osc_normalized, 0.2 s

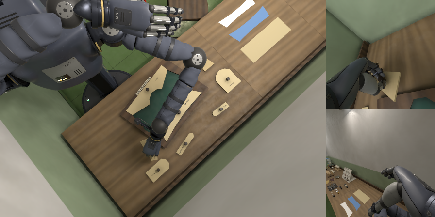R 210 352 699, -25 73 -64, 79 54 30, 96, tips 15 -12 123, 21 106 124, 4 106 125, -13 107 122, -28 104 102. L 507 152 91, 0 0 -100, -66 75 0, 10, tips 16 -35 124, 22 -60 125, 4 -60 125, -12 -55 122, -28 -57 109. Camera 524 212 1181, -15 8 -99, 43 91 1

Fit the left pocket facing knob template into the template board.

[0.000, 0.000, 0.000, 0.000, 0.000, 0.000, -1.00, 0.000, 0.000, 0.000, 0.000, 0.000, 0.000, 0.000, 0.000, 0.000, 0.000, 0.000, 0.000, 0.000, 0.000, 0.000, -0.184, 0.164, 0.006, 0.002, -0.004, -0.106, 1.00, 0.000, 0.000, 0.000, 0.000, 0.000, 0.000, 0.000, 0.000, 0.000, 0.000, 0.000, 0.000, 0.000, 0.000, 0.000]
